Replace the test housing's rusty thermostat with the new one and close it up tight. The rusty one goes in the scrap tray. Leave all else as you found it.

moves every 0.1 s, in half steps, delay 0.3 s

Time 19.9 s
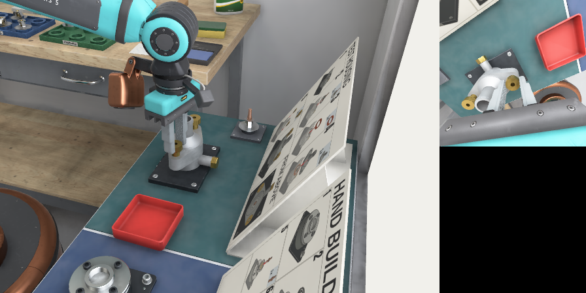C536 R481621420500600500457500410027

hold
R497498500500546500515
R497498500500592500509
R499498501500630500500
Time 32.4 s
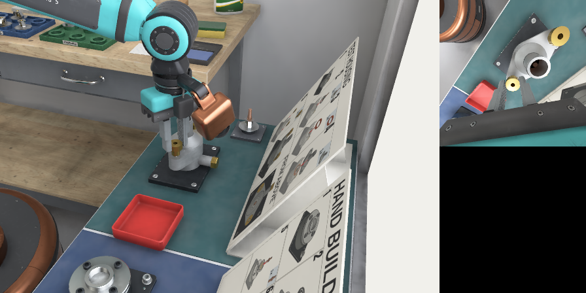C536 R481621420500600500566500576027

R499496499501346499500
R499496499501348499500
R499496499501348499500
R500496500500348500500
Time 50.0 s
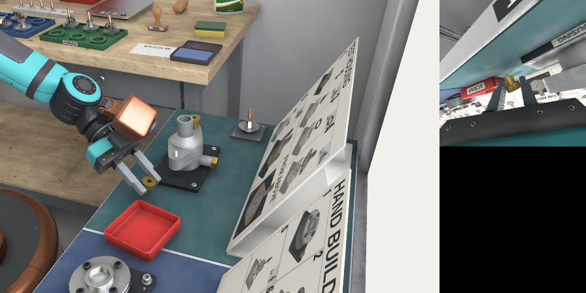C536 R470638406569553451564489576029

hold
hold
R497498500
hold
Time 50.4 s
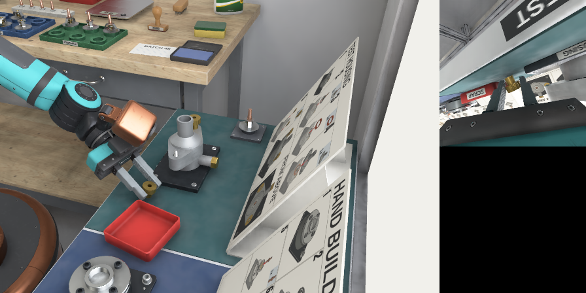C536 R470640406569553451563489577029

hold
R497498500500500500514
R497498500500500500513
hold
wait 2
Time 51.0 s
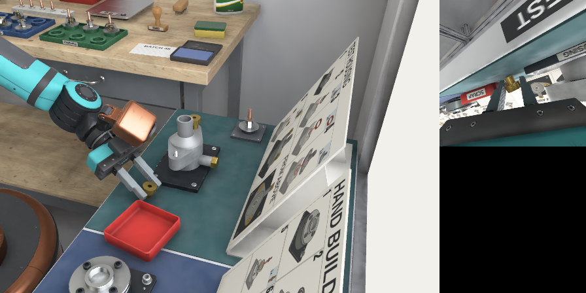C536 R470640407569553451563489577042

hold
R492478503
R486456506
R484426512504502501500
R487408515510506504500
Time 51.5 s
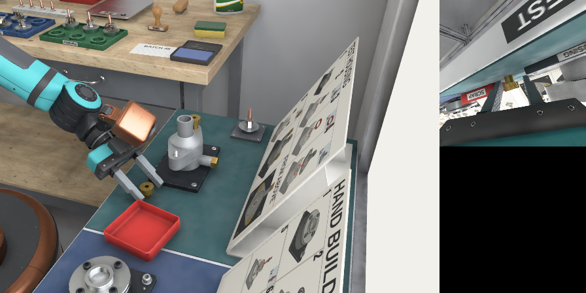C536 R470640407569553451563489577042

R495404520523512507500
R503410527535516512500
R512420535543520517500
R518428546551524521500
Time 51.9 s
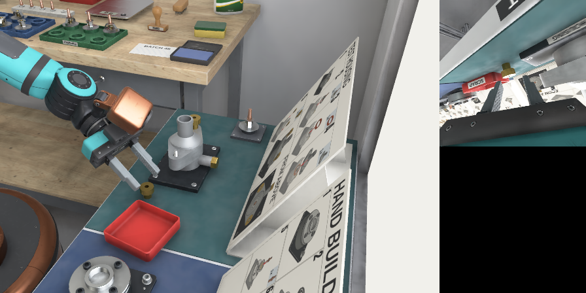C536 R468629408568555451565488575042

R526434555554528524500
R529440561555532525500
R533446565554534527500
R535452569551536527500
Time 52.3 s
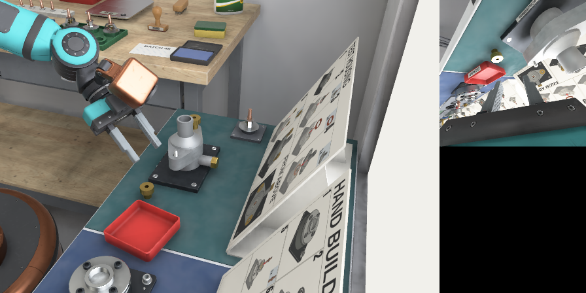C536 R470617413557571458574478563042

R538460572548538530500
R541468574546540533500
R545480575544542534500
R547488577540542536500
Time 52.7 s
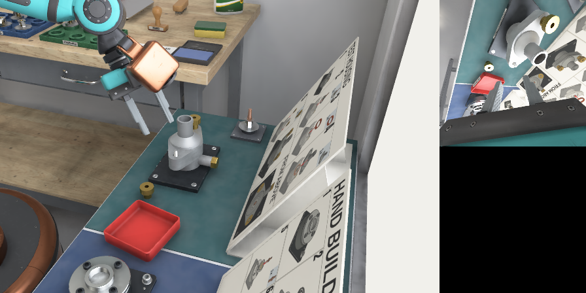C536 R475609423539587472587474542042

R548502578537542536500
R548516581533540535500
R542536570527534530500
R530556551517524520500
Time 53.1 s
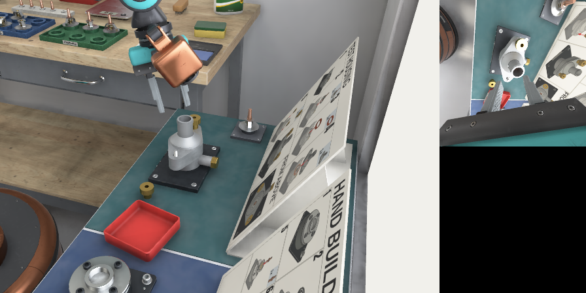C536 R482606435518598487597484516042

R516568527
R506568511503506505500
R500556503
R499542499
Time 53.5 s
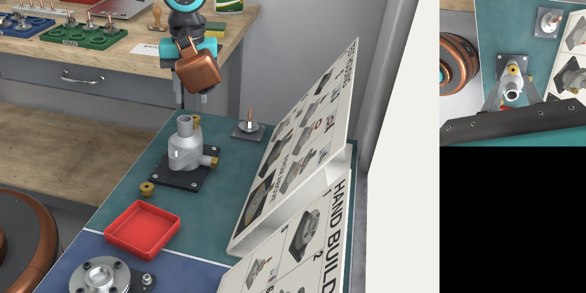C536 R489611445502600499600498498042

R497528497
R497514497500500500460
hold
hold
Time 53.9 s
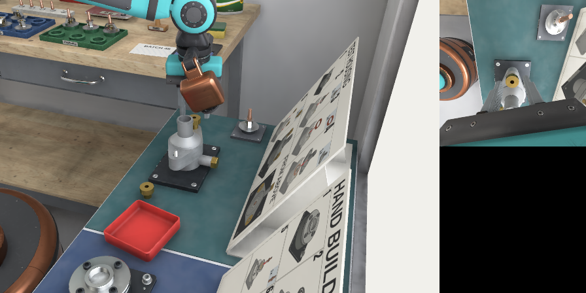C536 R490621446500600500600500497042

hold
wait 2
R500500500501454499500
R500500500501408499500
R500500500501368499500
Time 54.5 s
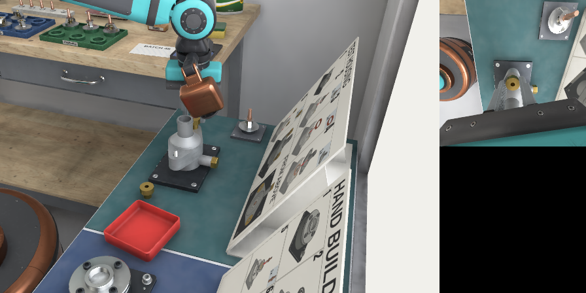C536 R489622446500600500600500497026

R500500500500354500500
R500500500500350500500
R499500499500348500500
R500500500500346500500
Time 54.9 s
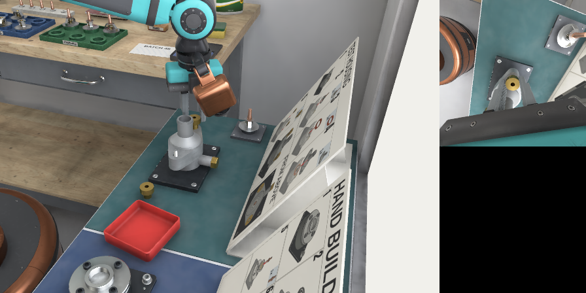C536 R489622446500600500591500541026

R500500500500346500500
R500500500500346500500
R500500500500346500500
R501500499500346500500
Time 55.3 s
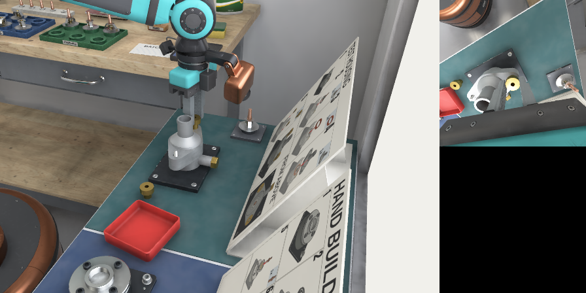C536 R489622446500600500533500595026

R501500499500346500500
R501500499500346500500
R501500499500346500500
R500500500500348500500
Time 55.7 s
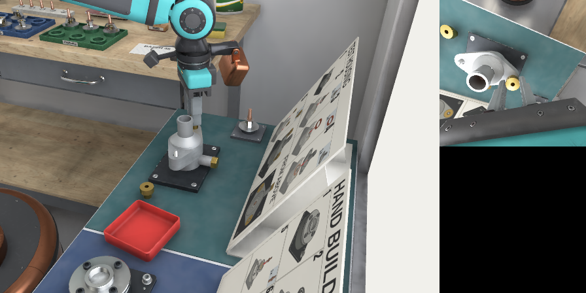C536 R489622446500600500453500588026

R501500501500348500500
R501502501499348501500
R500502500499346501500
R500502500499346501500
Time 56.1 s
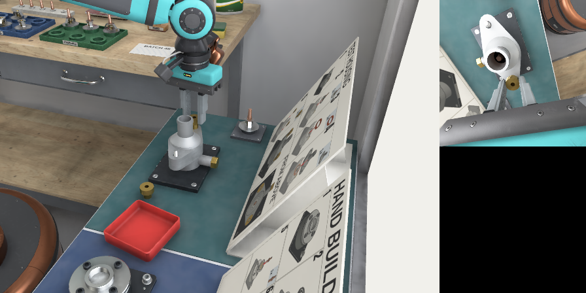C536 R489622446500600500403500525026

R501502499500346500500
R500502500500346500500
R500502500499354501500
R500502500500392500500
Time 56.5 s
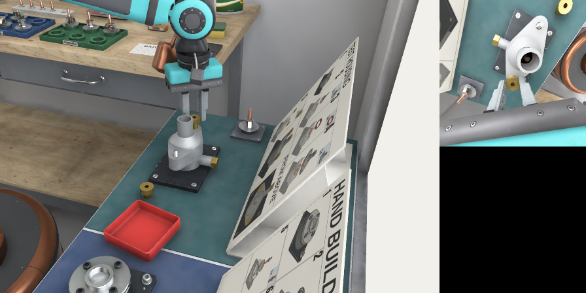C536 R489622446500600500416500446026

hold
R500502500500474500500
hold
hold
